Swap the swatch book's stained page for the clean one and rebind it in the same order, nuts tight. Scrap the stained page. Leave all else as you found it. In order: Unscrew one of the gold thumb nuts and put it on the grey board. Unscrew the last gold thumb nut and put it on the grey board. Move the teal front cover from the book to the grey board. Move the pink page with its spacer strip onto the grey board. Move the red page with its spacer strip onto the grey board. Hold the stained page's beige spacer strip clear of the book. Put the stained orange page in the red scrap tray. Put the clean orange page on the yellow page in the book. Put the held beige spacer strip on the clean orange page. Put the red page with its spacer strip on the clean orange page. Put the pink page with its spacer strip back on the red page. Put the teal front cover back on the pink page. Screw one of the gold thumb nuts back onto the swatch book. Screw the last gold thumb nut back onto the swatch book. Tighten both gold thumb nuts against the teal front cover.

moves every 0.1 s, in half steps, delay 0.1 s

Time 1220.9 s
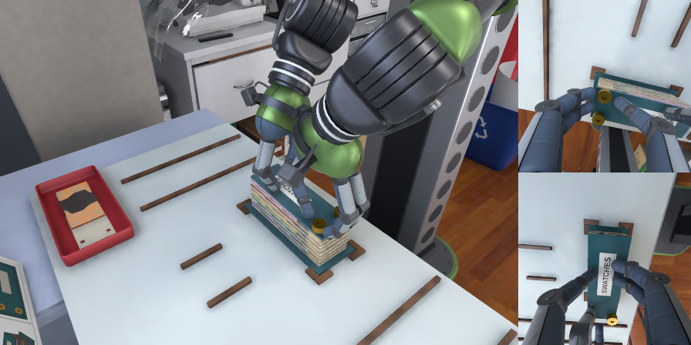C537 R510584365500600500569500572020t500481646i512518647m488518646e534495457 L522584342502600499428502570027t500523645i512479647m488479646e591500388

L500506503
L500504503499496501500
hold
hold
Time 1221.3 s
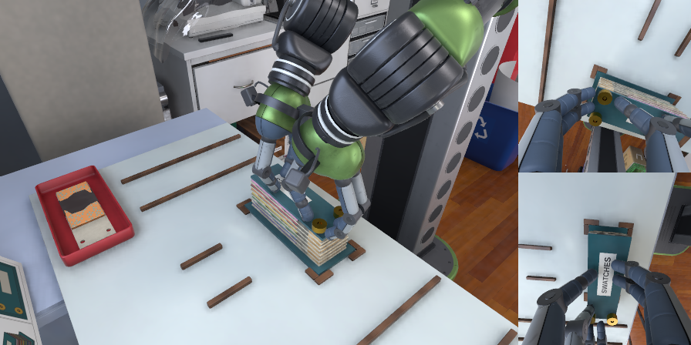C537 R510584365500600500569500572020t500481646i512518647m488518646e534495457 L522585342502600499422502563027t500523645i512479647m488479646e592500390

hold
hold
hold
hold
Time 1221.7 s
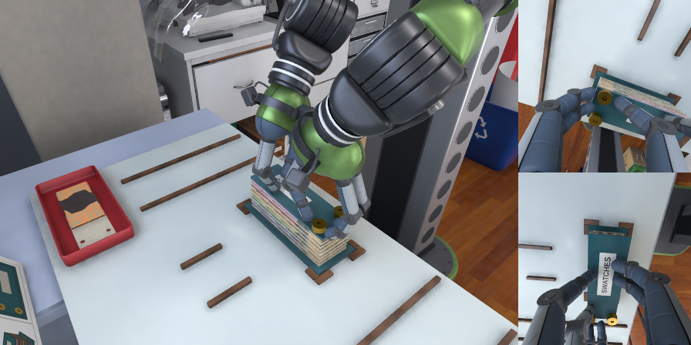C537 R510584365500600500569500572020t500481646i512518647m488518646e534495457 L522585342501600499422502563027t500523645i512479647m488479646e593500390

L499498501
L497498503
hold
hold
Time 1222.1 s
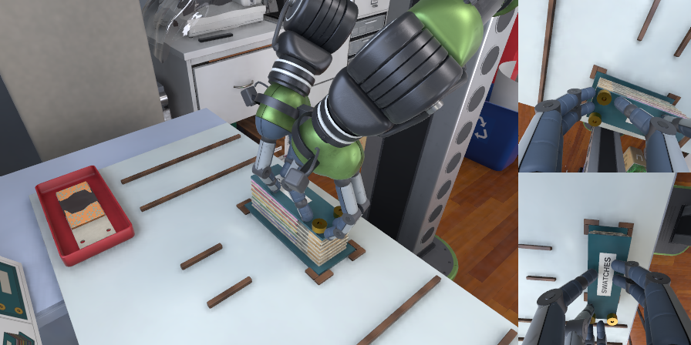C537 R510584365500600500569500572020t500481646i512518647m488518646e534495457 L521585342501600499422502563027t500523645i512479647m488479646e593500390

hold
hold
hold
hold
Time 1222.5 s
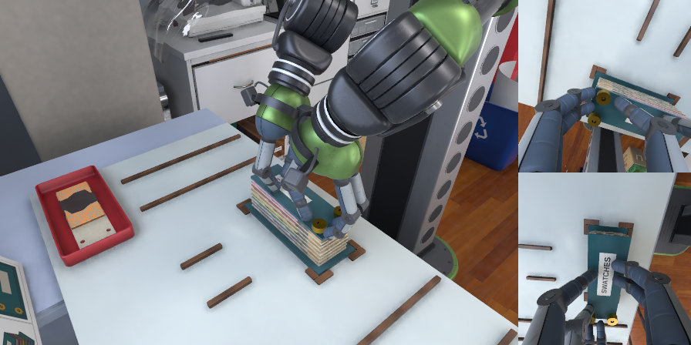C537 R510584365500600500569500572020t500481646i512518647m488518646e534495457 L521585342501600499422502563027t500523645i512479647m488479646e593500390

hold
hold
hold
hold
